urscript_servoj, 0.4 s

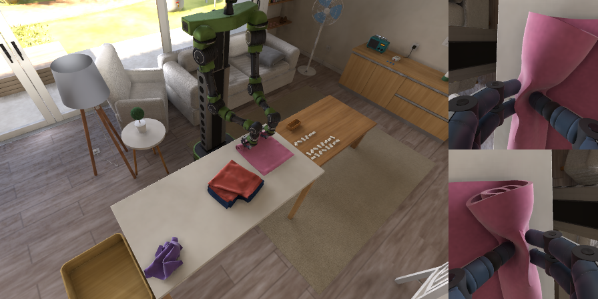R joints -13 9 85 -1 -93 -165, 429 -130 823, -61 3 -79, -79 3 61, 10, tips 0 -17 145, 12 10 147, -12 11 147. L joints -20 12 82 0 -91 -160, 428 49 824, -61 0 -79, 79 0 -61, 8, tips 0 14 145, 12 -11 148, -12 -10 149. Torso joints 672. Base. Camera 1259 -1083 2140, -49 45 -75, 63 78 5
servoj([-0.2305, 0.1637, 1.4868, -0.0204, -1.6148, -2.8763]) # right
rq_move(234) # right
set_thumb([0.000, -0.017, 0.145]) # right
set_index([0.012, 0.010, 0.147]) # right
set_middle([-0.012, 0.011, 0.147]) # right
servoj([-0.3524, 0.2090, 1.4234, -0.0013, -1.5930, -2.7898]) # left
rq_move(240) # left
set_thumb([0.000, 0.014, 0.145]) # left
set_index([0.012, -0.011, 0.148]) # left
set_middle([-0.012, -0.010, 0.149]) # left
set_torso([0.672])
set_base([0.000, 0.000, 0.0000])

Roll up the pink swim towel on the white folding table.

servoj([-0.1920, 0.4204, 0.9941, 0.0615, -1.7440, -2.9096]) # right
rq_move(255) # right
set_thumb([0.000, -0.013, 0.144]) # right
set_index([0.012, 0.007, 0.145]) # right
set_middle([-0.012, 0.007, 0.145]) # right
servoj([-0.3004, 0.4737, 0.9048, 0.1139, -1.6954, -2.8493]) # left
rq_move(254) # left
set_thumb([0.000, 0.008, 0.143]) # left
set_index([0.012, -0.002, 0.145]) # left
set_middle([-0.012, -0.001, 0.145]) # left
set_base([0.000, 0.000, 0.0001])
